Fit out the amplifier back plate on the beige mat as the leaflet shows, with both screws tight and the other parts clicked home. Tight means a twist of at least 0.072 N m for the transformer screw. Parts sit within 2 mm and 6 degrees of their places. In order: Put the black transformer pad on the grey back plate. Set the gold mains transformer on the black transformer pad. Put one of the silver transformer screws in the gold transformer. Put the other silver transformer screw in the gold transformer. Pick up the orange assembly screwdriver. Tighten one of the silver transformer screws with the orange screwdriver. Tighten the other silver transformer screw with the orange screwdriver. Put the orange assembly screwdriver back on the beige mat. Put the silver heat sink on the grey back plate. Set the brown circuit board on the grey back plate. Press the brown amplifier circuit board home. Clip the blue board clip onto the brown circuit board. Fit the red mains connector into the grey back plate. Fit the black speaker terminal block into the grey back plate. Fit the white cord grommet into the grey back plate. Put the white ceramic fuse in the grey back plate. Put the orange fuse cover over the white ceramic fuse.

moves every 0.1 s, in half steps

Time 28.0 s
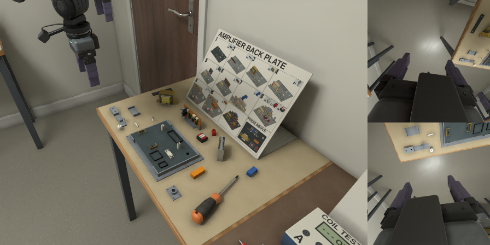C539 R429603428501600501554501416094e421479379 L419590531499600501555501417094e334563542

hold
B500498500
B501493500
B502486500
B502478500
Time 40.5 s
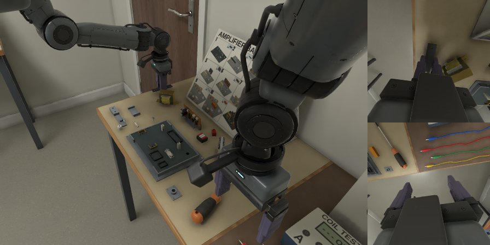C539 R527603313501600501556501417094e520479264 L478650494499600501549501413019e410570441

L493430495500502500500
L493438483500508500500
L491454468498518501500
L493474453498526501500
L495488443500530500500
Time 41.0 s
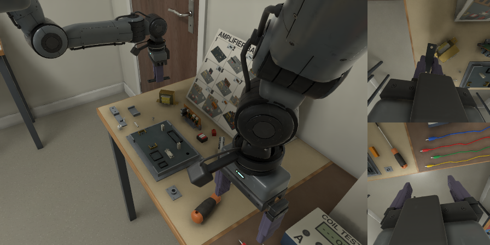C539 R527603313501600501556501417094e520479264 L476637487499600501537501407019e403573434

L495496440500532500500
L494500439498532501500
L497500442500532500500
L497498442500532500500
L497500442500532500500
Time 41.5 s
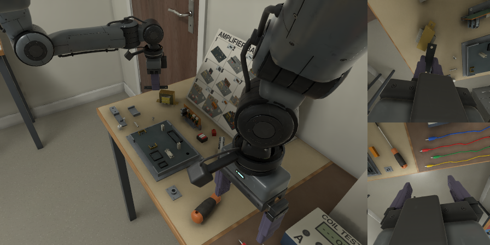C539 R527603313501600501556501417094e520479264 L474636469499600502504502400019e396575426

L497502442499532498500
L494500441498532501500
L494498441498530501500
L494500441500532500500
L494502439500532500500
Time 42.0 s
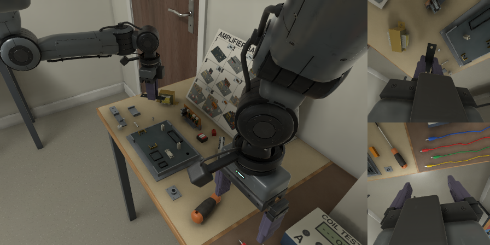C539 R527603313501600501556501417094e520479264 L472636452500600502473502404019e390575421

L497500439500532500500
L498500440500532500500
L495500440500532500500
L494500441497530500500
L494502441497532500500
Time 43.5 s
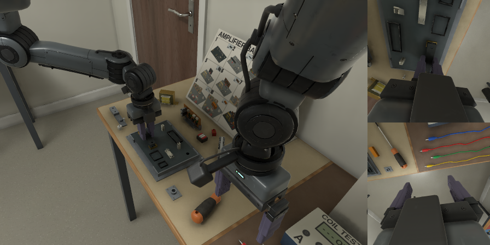C539 R527603313501600501556501417094e520479264 L470648414501600502416501445019e385575425

hold
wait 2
L500500500
L500502500
L500504500
L498506501
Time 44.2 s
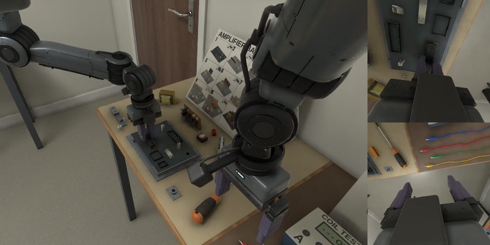C539 R527603313501600501556501417094e520479264 L470650414501600501416501445019e385575426

L498506501
L498506501
L500504500
L500506500
hold
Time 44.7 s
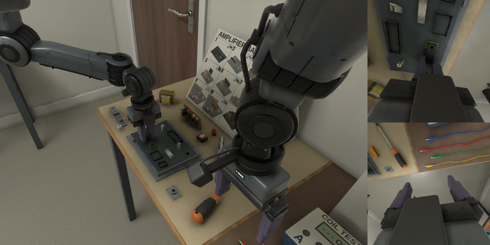C539 R527603313501600501556501417094e520479264 L470651414501600501417502445019e386575427

hold
L499502498
hold
L499502498
L500504500
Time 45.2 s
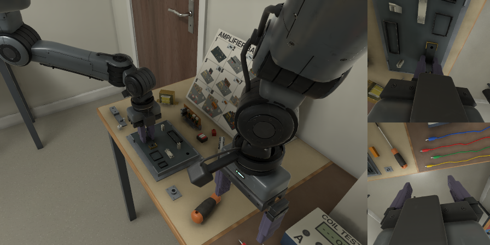C539 R527603313501600501556501417094e520479264 L470652414501600501417502445019e386575428

hold
hold
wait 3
L500502500
L500504500
hold
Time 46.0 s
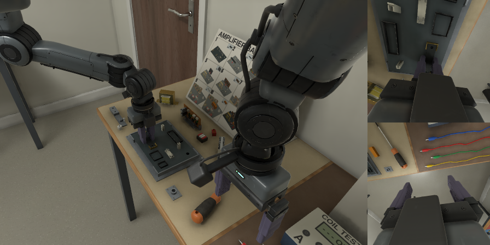C539 R527603313501600501556501417094e520479264 L470653414501600501416502445019e386575428

L500502500
L500500500
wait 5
L500500500500500500514
L499500498500500500513
L499498498
hold
hold
hold
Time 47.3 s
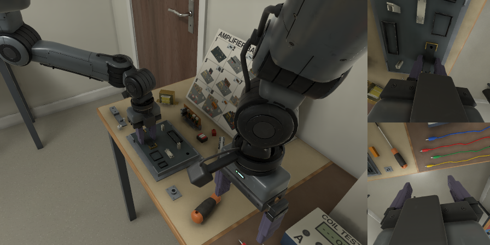C539 R527603313501600501556501417094e520479264 L470652414501600501416502445032e386575428

hold
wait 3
L500480497500500500540
L500454497500500500540
L498434501500500500540
L499426508500498500540
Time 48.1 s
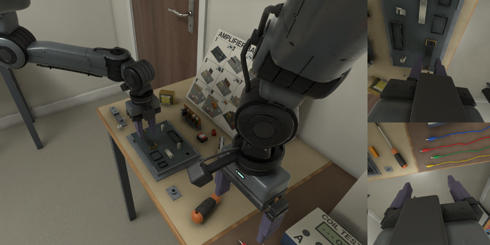C539 R527603313501600501556501417094e520479264 L470643414501600501416502445032e384575423

L503446516501486502540
L507476520501474502532
L507490526500468500500
L505494527500468500500
L505498527500468500500
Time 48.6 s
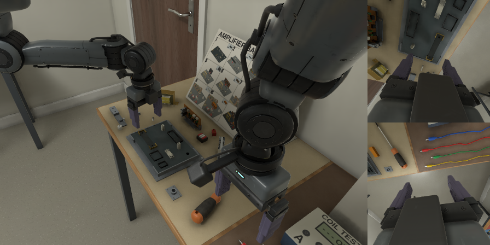C539 R527603313501600501556501417094e520479264 L471635420501600501431501427078e383575418

L509500529500466500500
L509500532500466500500
L508500530500468500500
L505500530500468500500
L506500532500468500500
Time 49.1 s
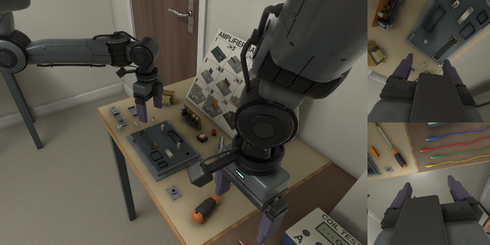C539 R527603313501600501556501417094e520479264 L473635428500600501458501409078e385576418

L506502532501468502500
L505502530501468502500
L507500529500468500500
L508500530500466500500
L509500532502466499500
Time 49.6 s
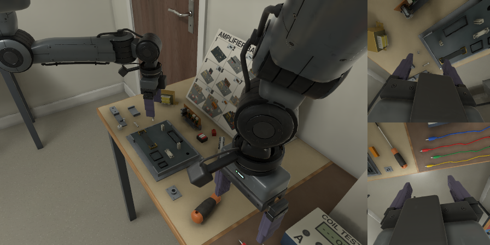C539 R527603313501600501556501417094e520479264 L475636436499600501488501401078e388576419

L508498530502468499500
L506500532500468500500
L506502532500468500500
L505502530500468500500
L505502530500468500500
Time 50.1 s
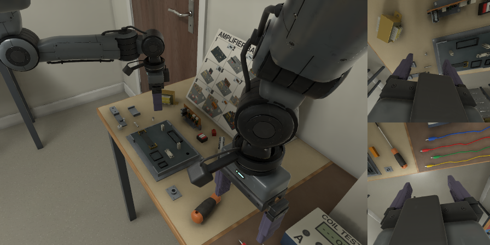C539 R527603313501600501556501417094e520479264 L477636445499600501520501402078e391575420

L508500530500468500500
L508500530500466500500
L508500530500466500500
L508500530501468502500
L507498529501468502500
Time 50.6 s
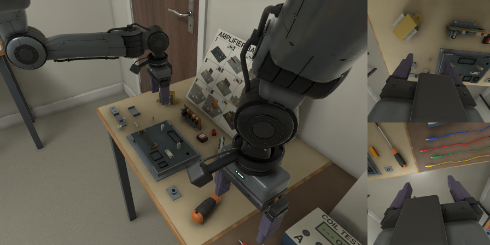C539 R527603313501600501556501417094e520479264 L480636454498600501550501413078e395575423

L504498529500468500500
L504500529502468499500
L506500532502468499500
L506500532500468500500
L506500532500466500500
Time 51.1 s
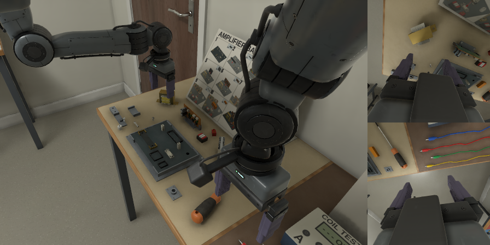C539 R527603313501600501556501417094e520479264 L482636462498600500574501433078e399574425

L506498532500466500500
L508498530500468500500
L508498530500468500500
L507500529500468500500
L505504527500468500500
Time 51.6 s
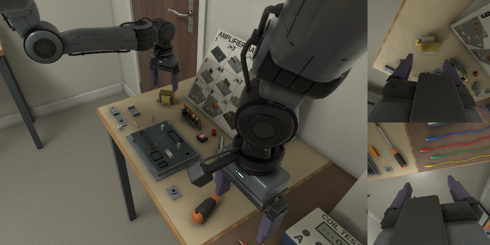C539 R527603313501600501556501417094e520479264 L483636470498600499591501458078e404573428

L504512523501470502500
L505532517501478502500
L503552516500488500500
L502556509
L501548502
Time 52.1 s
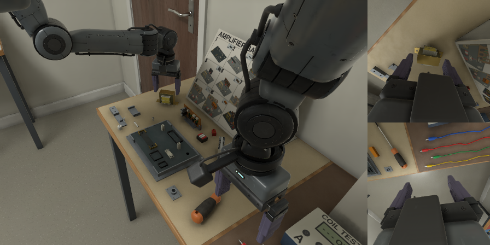C539 R527603313501600501556501417094e520479264 L485644476498600499597502477078e410572429

L499528498502500499500
L500508500
hold
hold
L500500500500500500460
L500500500500500500460
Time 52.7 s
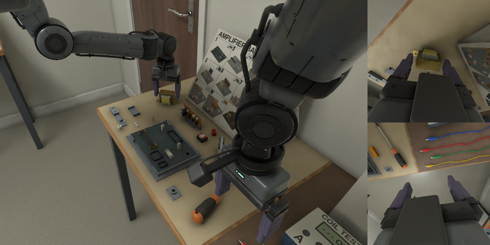C539 R527603313501600501556501417094e520479264 L485649476498600500597501477078e410572429

L500500500500500500460
L500498500500500500460
L500500500500500500460
L500500500500500500490
L500500500500500500490
L500500500500500500490
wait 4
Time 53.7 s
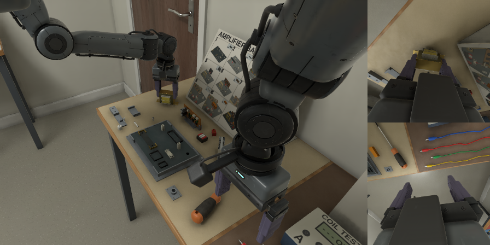C539 R527603313501600501556501417094e520479264 L485649476498600500597501477058e410572429

hold
hold
hold
hold
L499480498
L498458494
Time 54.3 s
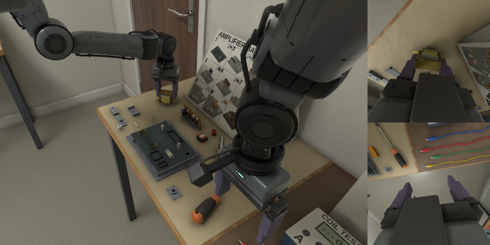C539 R527603313501600501556501417094e520479264 L484648475498600499597502477058e410572429

L499438493
L498430486500502500500
L494444463500512500500
L487470437500524500500
L484488424500528500500
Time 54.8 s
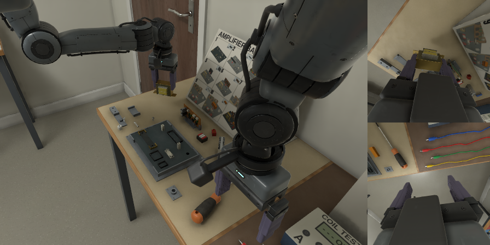C539 R527603313501600501556501417094e520479264 L483634466499600500595501468058e401574426

L485494425498528501500
L486496427498528501500
L484498424500528500500
L481498421500528500500
L482498422500528500500
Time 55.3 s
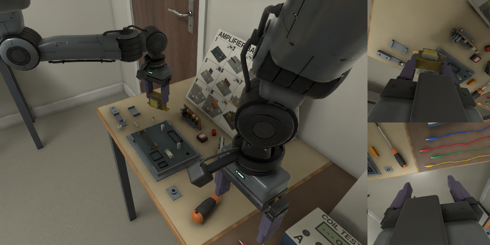C539 R527603313501600501556501417094e520479264 L478634447498600500584502446058e390575422

L485496423500528500500
L484494421500528500500
L485496423498528501500
L489500424497528500500
L489508430499526498500
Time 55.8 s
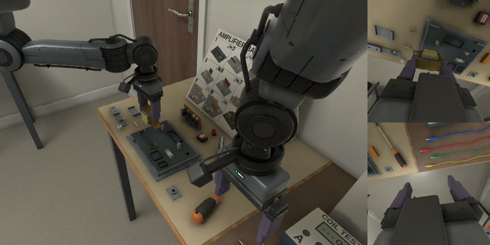C539 R527603313501600501556501417094e520479264 L474634423498600500564501423058e383575420

L484518439500522500500
L485532465500514500500
L495536488
L500522500
hold
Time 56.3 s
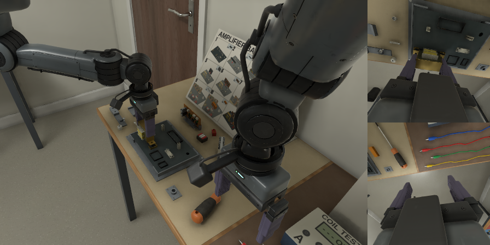C539 R527603313501600501556501417094e520479264 L471642414499600501555501417058e381575419

L500498500
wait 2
L502498499
L503500497
L504502499
L504504499
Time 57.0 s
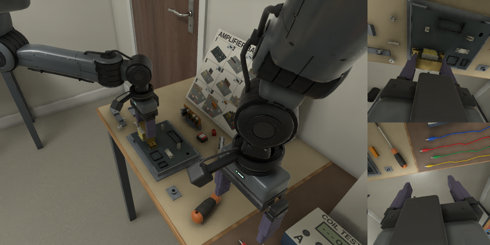C539 R527603313501600501556501417094e520479264 L471642414499600501555501417058e381575419

L503504500
L500502500
L500502500
hold
L500502500
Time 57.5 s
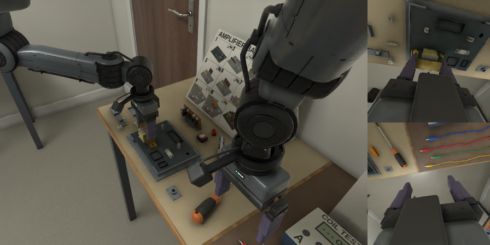C539 R527603313501600501556501417094e520479264 L471644413499600500555501417058e382575419

L500504500
L500496500
hold
hold
hold
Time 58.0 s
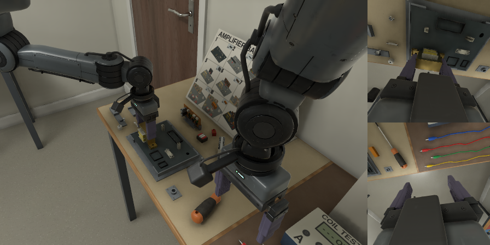C539 R527603313501600501556501417094e520479264 L471643413499600501555501417058e382575419

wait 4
L500496503
hold
L498498501
hold
L498498501
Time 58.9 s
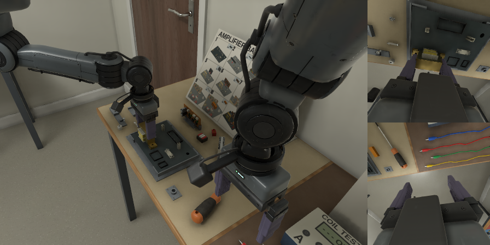C539 R527603313501600501556501417094e520479264 L471644414499600501555501417058e381575419

hold
L500498500
hold
L500500500
hold
hold
